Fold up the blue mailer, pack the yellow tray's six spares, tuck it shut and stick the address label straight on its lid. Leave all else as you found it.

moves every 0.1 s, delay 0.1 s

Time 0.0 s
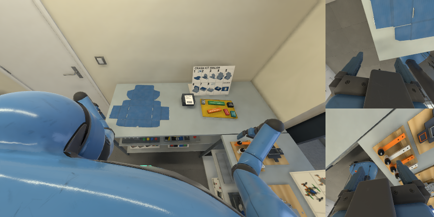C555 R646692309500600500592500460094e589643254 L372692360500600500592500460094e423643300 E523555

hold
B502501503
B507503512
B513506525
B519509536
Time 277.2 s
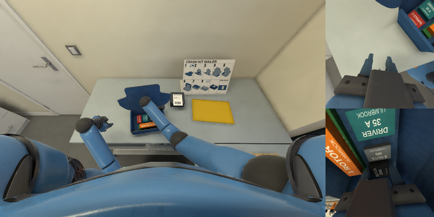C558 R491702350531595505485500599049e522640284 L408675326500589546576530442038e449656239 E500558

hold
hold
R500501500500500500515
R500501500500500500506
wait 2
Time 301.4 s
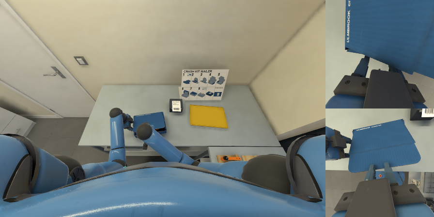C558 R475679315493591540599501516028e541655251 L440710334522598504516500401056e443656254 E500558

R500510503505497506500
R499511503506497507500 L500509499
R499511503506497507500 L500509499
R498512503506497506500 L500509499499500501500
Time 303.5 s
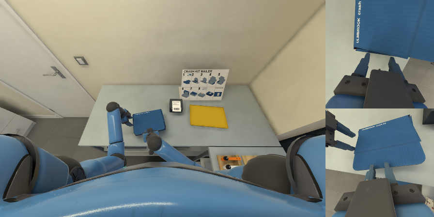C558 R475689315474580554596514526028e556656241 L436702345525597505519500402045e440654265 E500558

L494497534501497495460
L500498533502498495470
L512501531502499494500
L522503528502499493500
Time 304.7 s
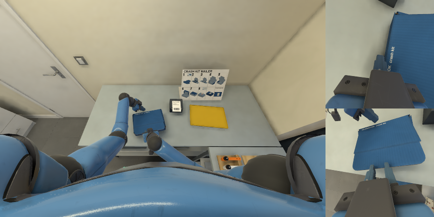C558 R475689315474580554596514526028e556656240 L463710372547587511522500402000e442645288 E500558

L516507497
L508504495500500499500
L503501497
hold
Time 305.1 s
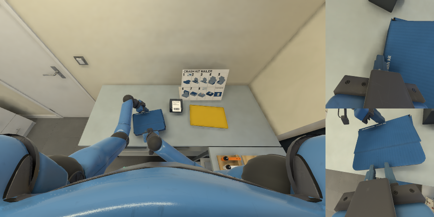C558 R475689315474580554596514525028e557656240 L468712371549587512523500403000e444646286 E500558

hold
R500500501502499501500 L501501498
R500500501505498503500 L501501497
R499501502507497505500 L501501496
R499503503509497506500 L501501496
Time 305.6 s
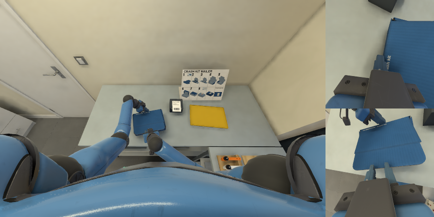C558 R475689315471577557595515528028e560656238 L468712371549587512523501403000e444646286 E500558

R500503504510496506500 L501501495
R499504504510495505500
R499505504509496504500 L501501494
R498507503508497503500
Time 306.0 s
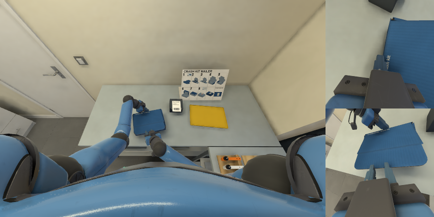C558 R475690315463566565592518535028e566655235 L467712371548587513523502403000e443646285 E500558

R498508503506498502500
R498508503506498502500
R498509504506498502500
R498509504505498501500
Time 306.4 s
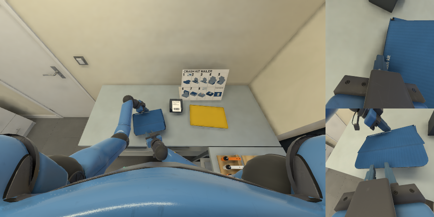C558 R476693314460560569591517538028e569655233 L467712371548587513523502403000e444646285 E500558

R497508506505498501500
R496506508506498502500
R496504509505498502500
R497502508503498501500 L502501494
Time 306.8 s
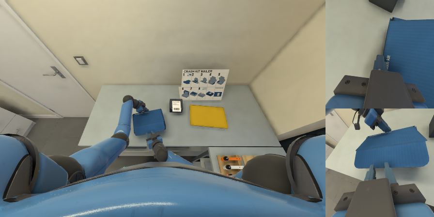C558 R475696315458555572590516541028e569655233 L467712371548587513523502403000e444646285 E500558

hold
hold
hold
hold
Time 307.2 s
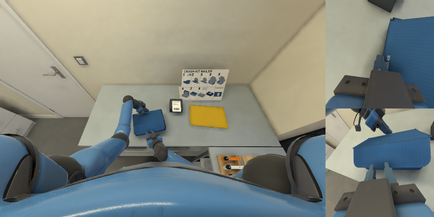C558 R475697316457554573590515542028e569655233 L468712370548587512523501403000e444646285 E500558

R498501504
R497501506
R497502508501500500500
R498504509
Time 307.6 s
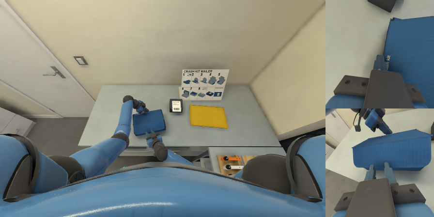C558 R475697318457553573590515542028e567655234 L468712370548587512523501403000e444646285 E500558

R497505511501501499500
R497504511501503498500
R497504511498504497500
R497506510494503497500
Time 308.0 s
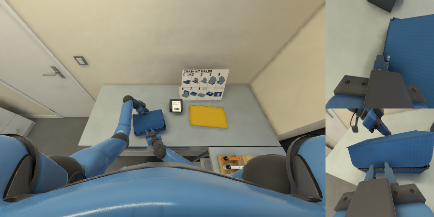C558 R474699321461554574591513539028e563656236 L468712370549587512523501403000e444646285 E500558

R497505509492503496500
R497503508491504495500
R498503506490504494500
R498503505489503494500
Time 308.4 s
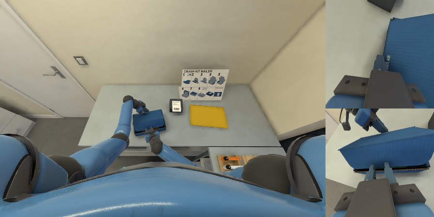C558 R473701325469566569594511532028e556656240 L468712370549587512523501403000e444646285 E500558

R499503504489503494500
R499503503489503494500
R498503503488503493500
R498502503488503493500
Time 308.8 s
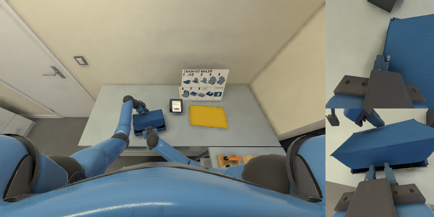C558 R473703326479579558597507525029e548656246 L468712370549587512523501403000e444646285 E500558

R498502504488502493500
R499502504489502493500
R499501503491501495500
R499500502493500497500
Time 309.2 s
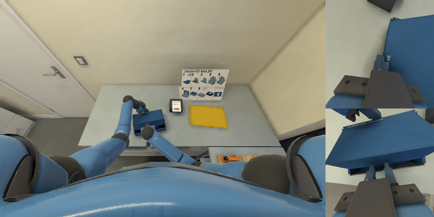C558 R472703327490589544598500521028e541655252 L468712370549587512523501403000e444646285 E500558

R499500502496500499500
hold
hold
R500501500500500500500
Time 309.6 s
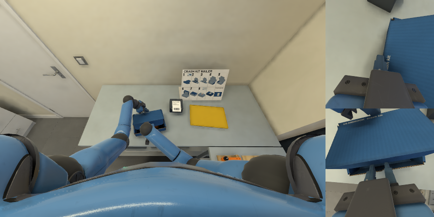C558 R472704327492592539598500521028e539654254 L468712370549587512523501403000e444646285 E500558

R501503499
R501505497499500500500
R500506496497500500500
R500507496497500499500
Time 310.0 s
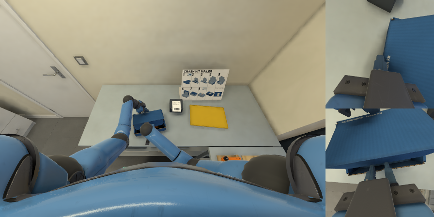C558 R473705326492592538598500521028e539654254 L468712370549587512523501403000e444646285 E500558

R501507496497500499500
R501507495496500499500
R501506495495500499500
R501505496496500499500
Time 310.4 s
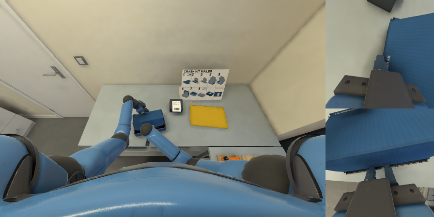C558 R473709324494594532598499521028e538654254 L468712370549587512523500403000e444646285 E500558

R501504498497500500500
hold
R501502499
hold
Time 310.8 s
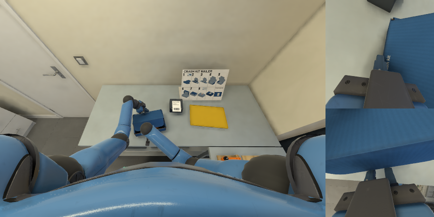C558 R473709323494595529598500521028e538654255 L468712370549587512523500403000e444646285 E500558

hold
R501502499497500499500
R500503499495500498500
R500504499494500498500
R500505499493500498500 L500500499
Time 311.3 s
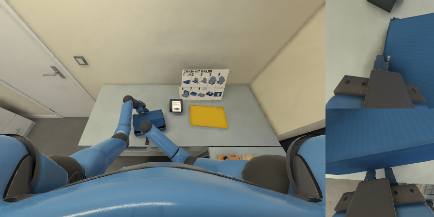C558 R473710324495597524598500521028e536653257 L468712370549587512523500403000e443646285 E500558

R500505499493500498500 L499496500
R500505499494500499500 L498491502
R500505500496500499500 L496482503
L493475501500500499500
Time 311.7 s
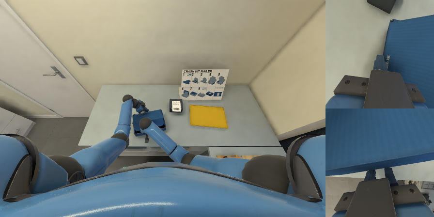C558 R473710324497599516598500521028e534652260 L467708371549587512523500403000e443646285 E500558

L491475492500501498500
L490477484500501498500
L489480479500501498500
L490483477500501497500
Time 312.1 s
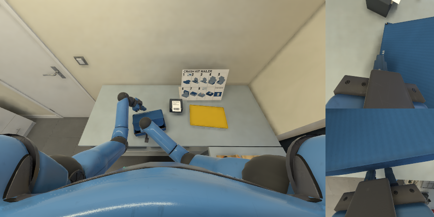C558 R473710324497599516598500521028e534652261 L463697365551585512522500402000e442649279 E500558

L489485476500500497500
L488487475500500498500
L487492474500500498500
L489496475500500498500
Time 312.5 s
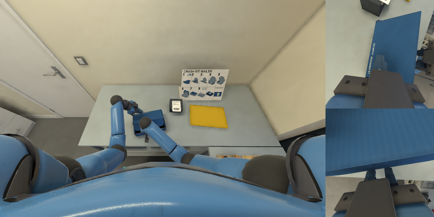C558 R473710324497599516598500521028e534652261 L457691353554584512522500402000e441653268 E500558

L493502482
L497506491
L499505497
hold
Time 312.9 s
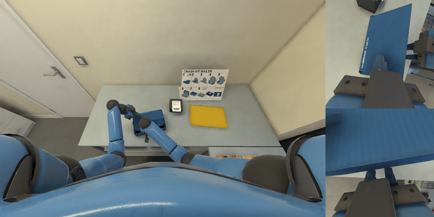C558 R473710324497599516598500521028e534652261 L456692348554583512522500402000e441654263 E500558

hold
L500500501
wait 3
L499501502
hold
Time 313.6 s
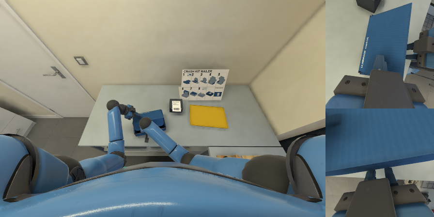C558 R473710324497599516598500521028e534652261 L456693348554583512522500402000e441654264 E500558

hold
hold
L500504498
L501508495
L501509495
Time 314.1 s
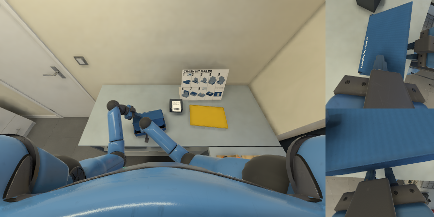C558 R473710324497599516598500521028e534652260 L456694347554583512522500402000e441654263 E500558

L501509495
L501511494
L501512494
L501515493
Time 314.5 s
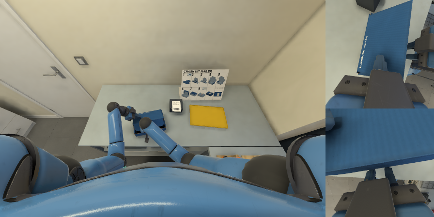C558 R473710324497599516598500521028e533652261 L456695347555583514522502402000e441655261 E500558

L502518492
L502516493
L502515494
L501510497
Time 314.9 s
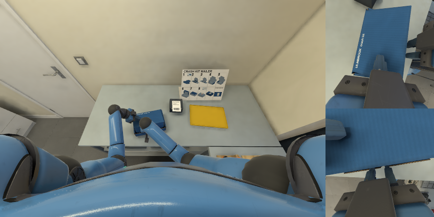C558 R473710324497599516598500521028e534652261 L456700344554583513522501402000e442655259 E500558

L501510498
L501507498
L500504499
L500503499
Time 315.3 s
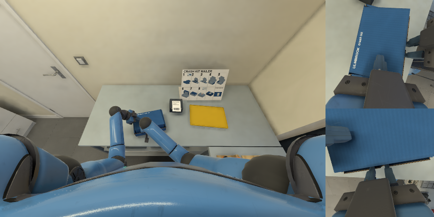C558 R473710324497599516598500521028e534652261 L457703343554583512522500402000e442655258 E500558

L500502500
hold
hold
R501502499
R501499498
